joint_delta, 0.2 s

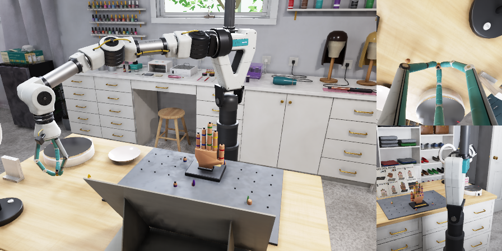R joints 72 97 -104 40 -63 71 -107, 203 -879 56, 0 0 -100, -70 -71 0, 11, tips 0 -14 198, 9 5 199, -10 5 199. Torso joints 444. Base. Camera 1187 -799 611, -83 39 -40, 42 91 -1

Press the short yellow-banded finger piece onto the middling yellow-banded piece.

R505545579601411528576489t500509497i489493495m512492495 B500500500
